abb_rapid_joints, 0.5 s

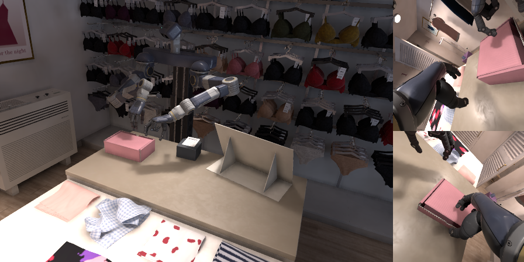R joints 11 59 -65 102 25 -103 60, 483 5 150, -2 0 -100, 100 6 -2, 57, tips 15 11 124, 24 83 126, 6 83 125, -10 40 66, -22 39 59. L joints 56 95 -106 87 -44 21 114, 606 183 170, 42 -13 -90, -45 83 -33, 63, tips 15 -8 125, 24 -86 125, 6 -86 125, -10 -40 66, -21 -39 59. Torso joints 616. Base. Camera 1751 882 820, -85 -34 -41, -40 91 7
T_ROB_R: MoveAbsJ [10.6,58.7,-64.5,101.8,25.2,-102.9,60.3], vmax, fine, tool0;
T_ROB_R: g_MoveTo 57.0;
T_ROB_R: Set_thumb [15.1,11.0,124.2];
T_ROB_R: Set_index [23.9,82.7,125.7];
T_ROB_R: Set_middle [6.0,83.4,125.3];
T_ROB_R: Set_ring [-9.7,40.0,65.8];
T_ROB_R: Set_little [-21.6,39.0,59.4];
T_ROB_L: MoveAbsJ [56.1,95.2,-106.1,86.8,-44.0,20.6,113.7], vmax, fine, tool0;
T_ROB_L: g_MoveTo 62.9;
T_ROB_L: Set_thumb [15.0,-7.9,124.5];
T_ROB_L: Set_index [23.6,-85.8,125.4];
T_ROB_L: Set_middle [6.4,-85.8,125.4];
T_ROB_L: Set_ring [-10.0,-40.1,65.7];
T_ROB_L: Set_little [-20.8,-39.0,59.2];
Set_torso [615.9];
Set_base [0.0,0.0,0.0];

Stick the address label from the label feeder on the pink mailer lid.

T_ROB_R: MoveAbsJ [10.6,58.7,-64.5,101.9,25.2,-103.0,60.4], vmax, fine, tool0;
T_ROB_R: g_MoveTo 57.1;
T_ROB_R: Set_thumb [15.1,10.4,124.7];
T_ROB_R: Set_index [23.8,83.2,125.9];
T_ROB_R: Set_middle [6.0,83.3,125.3];
T_ROB_R: Set_ring [-9.7,39.9,65.8];
T_ROB_R: Set_little [-21.4,39.0,59.4];
T_ROB_L: MoveAbsJ [56.3,95.2,-106.0,86.9,-44.0,20.6,113.7], vmax, fine, tool0;
T_ROB_L: g_MoveTo 62.5;
T_ROB_L: Set_thumb [15.1,-7.9,124.6];
T_ROB_L: Set_index [23.6,-85.6,125.4];
T_ROB_L: Set_middle [6.4,-85.1,125.4];
T_ROB_L: Set_ring [-10.1,-40.1,65.6];
T_ROB_L: Set_little [-20.5,-39.0,59.0];
Set_base [-41.9,-5.9,12.6];
